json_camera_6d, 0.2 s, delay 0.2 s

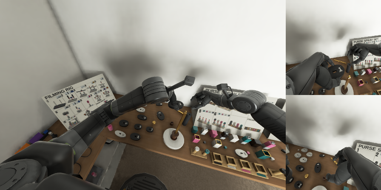R 290 47 547, -56 51 65, 23 -66 71, 31, tips 15 15 124, 15 78 126, 6 44 74, -10 40 66, -21 39 59. L 161 42 469, 53 66 53, -9 67 -74, 29, tips 17 -16 124, 16 -75 125, 7 -45 63, -10 -43 56, -22 -42 51. Base. Head 15 42. Camera 1439, 0 -74 -67
{"right": {"position": [0.290, 0.047, 0.547], "rotation": [-0.798, -0.550, -0.248, 0.233, -0.660, 0.715], "gripper": 0.031, "thumb": [0.015, 0.015, 0.124], "index": [0.015, 0.078, 0.126], "middle": [0.006, 0.044, 0.074], "ring": [-0.010, 0.040, 0.066], "little": [-0.021, 0.039, 0.059]}, "left": {"position": [0.161, 0.042, 0.469], "rotation": [0.845, -0.340, -0.412, -0.091, 0.668, -0.738], "gripper": 0.029, "thumb": [0.017, -0.016, 0.124], "index": [0.016, -0.075, 0.125], "middle": [0.007, -0.045, 0.063], "ring": [-0.010, -0.043, 0.056], "little": [-0.022, -0.042, 0.051]}, "base": [0.000, 0.000, 0.000], "head": [0.264, 0.724]}

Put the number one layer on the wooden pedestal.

{"right": {"position": [0.290, 0.047, 0.547], "rotation": [-0.798, -0.550, -0.247, 0.233, -0.659, 0.715], "gripper": 0.031, "thumb": [0.016, 0.015, 0.124], "index": [0.015, 0.078, 0.126], "middle": [0.006, 0.044, 0.074], "ring": [-0.010, 0.041, 0.066], "little": [-0.021, 0.039, 0.060]}, "left": {"position": [0.176, 0.049, 0.459], "rotation": [0.845, -0.340, -0.413, -0.091, 0.668, -0.738], "gripper": 0.014, "thumb": [0.018, -0.037, 0.120], "index": [0.017, -0.055, 0.121], "middle": [0.007, -0.045, 0.062], "ring": [-0.010, -0.043, 0.056], "little": [-0.021, -0.041, 0.052]}, "base": [0.000, 0.000, 0.000], "head": [0.266, 0.724]}
